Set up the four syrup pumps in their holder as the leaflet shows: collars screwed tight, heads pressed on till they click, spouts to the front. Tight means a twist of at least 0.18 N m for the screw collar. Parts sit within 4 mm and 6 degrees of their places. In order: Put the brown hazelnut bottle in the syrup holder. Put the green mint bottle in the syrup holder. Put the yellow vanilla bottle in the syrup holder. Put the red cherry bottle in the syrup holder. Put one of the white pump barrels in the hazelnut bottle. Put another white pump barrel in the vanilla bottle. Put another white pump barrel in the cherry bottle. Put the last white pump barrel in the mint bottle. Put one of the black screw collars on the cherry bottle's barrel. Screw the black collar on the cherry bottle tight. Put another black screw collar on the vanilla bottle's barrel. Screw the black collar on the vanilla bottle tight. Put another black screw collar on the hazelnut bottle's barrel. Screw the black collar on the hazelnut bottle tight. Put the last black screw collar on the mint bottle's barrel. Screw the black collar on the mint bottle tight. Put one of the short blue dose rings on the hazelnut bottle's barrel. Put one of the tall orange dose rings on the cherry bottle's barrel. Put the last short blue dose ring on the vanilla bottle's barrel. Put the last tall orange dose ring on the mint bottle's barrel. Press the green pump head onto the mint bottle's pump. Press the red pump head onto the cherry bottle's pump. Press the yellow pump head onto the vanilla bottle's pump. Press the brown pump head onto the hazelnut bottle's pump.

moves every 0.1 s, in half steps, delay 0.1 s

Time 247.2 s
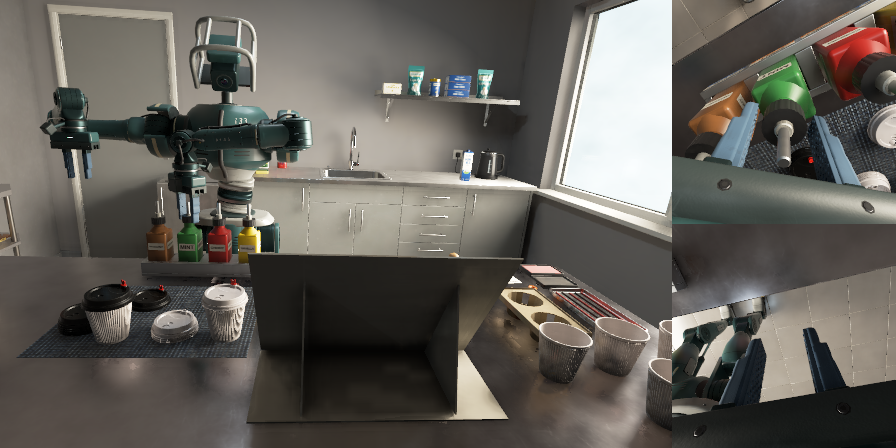C516 R309551536496600503400496493036e270520592 L397576515500600501587501450047e472512525

L500502500500388500500e498496500
L500500500500386500500
L500500500500386500500e496492501
L498500500500388500500
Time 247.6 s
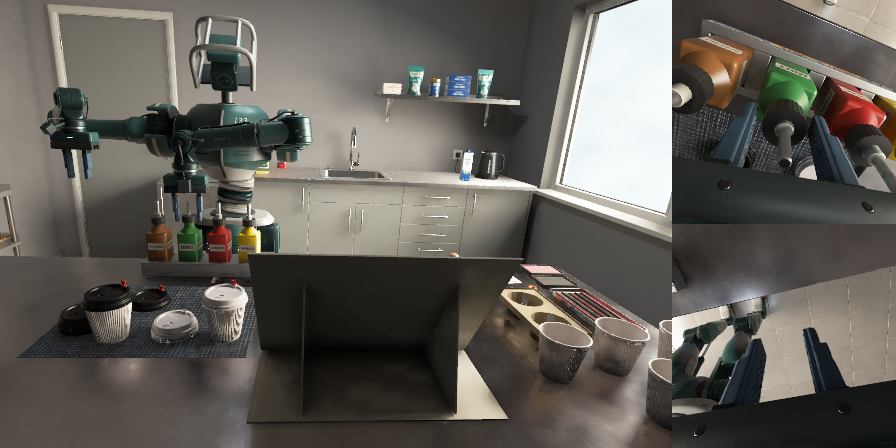C516 R309551536496600503400496493036e270520592 L400576515499600501596500528047e472511525

L500500500500388500500e496490501
L500500500500388500500
L500500500500386500500
L500502502500386500500e498488502
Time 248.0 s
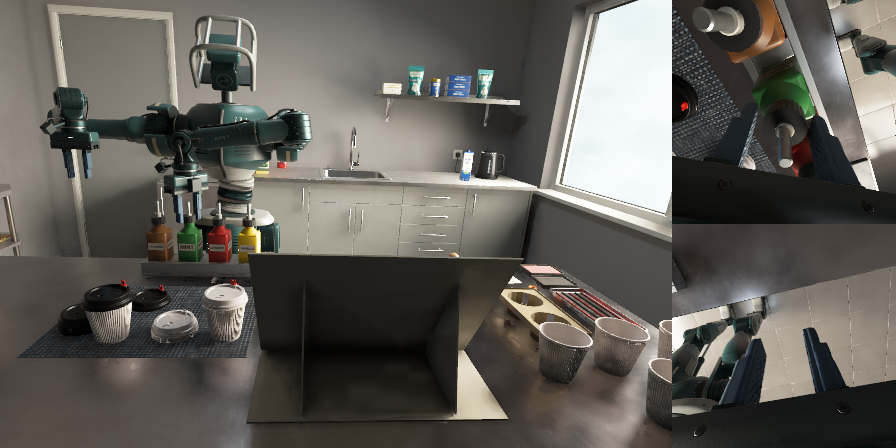C516 R309551536496600503400496493036e270520592 L402576518499600500546500589047e471509525

L500500500500386500500
L500498500500388500500
L500500500500388500500e500486502
L500500500500388500500
